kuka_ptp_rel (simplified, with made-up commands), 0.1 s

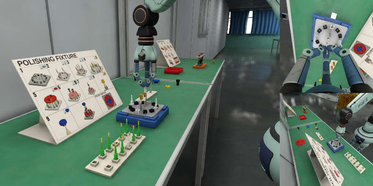R joints 10 23 99 2 49 5, 476 -85 151, 0 0 -100, 96 -29 0, 1, tips 0 -7 147, 8 5 147, -9 4 147. Torso joints 255. Base. Camera 174 649 347, 39 -88 -29, -91 -41 0

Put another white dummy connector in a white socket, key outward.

PTP_REL {A1 1.64, A2 0.99, A3 -1.07, A4 0.43, A5 0.05, A6 -5.07}
GRIP(0.0)
